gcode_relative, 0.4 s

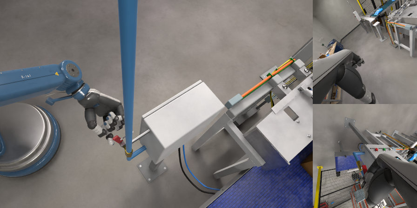R 519 -759 1258, -19 -96 -22, 69 4 -72, 0, tips 30 62 114, 25 65 176, 9 62 106, -14 57 94, -31 55 85. L 669 -86 1413, 0 0 -100, -100 0 0, 136, tips 21 15 175, 30 -149 177, 6 -149 178, -18 -150 173, -40 -147 146. Camera 449 -984 2070, 33 28 -90, 81 -58 11

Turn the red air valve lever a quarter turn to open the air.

T1 G91 G1 X19.4 Y0.2 Z5.3
T2 G91 G1 X0.0 Y0.1 Z0.0
